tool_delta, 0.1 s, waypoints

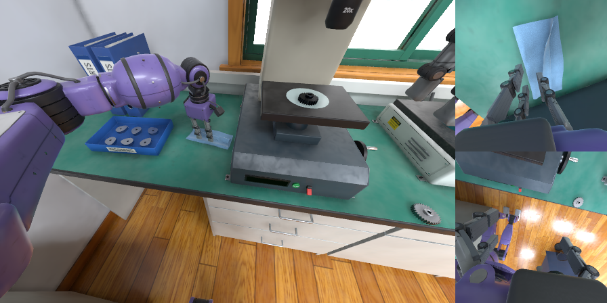R 322 106 160, 0 100 0, 99 0 -16, 128. L -89 420 488, 3 100 7, 34 -8 94, 25. Camera 481, 0 74 67, 100 0 0

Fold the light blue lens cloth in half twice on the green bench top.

R500500500 L500500500500500500500
